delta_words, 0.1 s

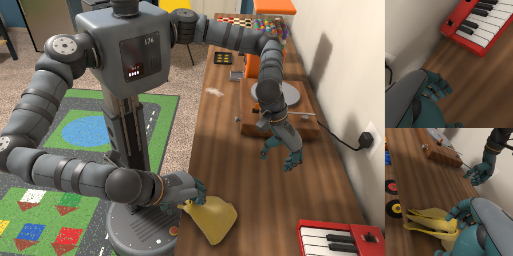R -26 567 392, 10 99 8, 78 -13 61, 52, tips 15 13 124, 21 81 125, 4 79 125, -13 81 122, -27 83 109. L 241 578 536, -19 98 9, -90 -21 39, 53, tips 15 -13 125, 21 -81 125, 4 -81 125, -12 -81 122, -28 -83 110. Camera 697, 0 65 76, 100 -1 0

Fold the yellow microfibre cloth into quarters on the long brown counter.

R left 6 up 1 near 8 tipaway 0 open 1t500500500i499504500m501496499r500499500l500500500 L left 1 down 4 ccw 11 tipleft 1 open 1t500500500i499499500m500500500r500500500l500500500
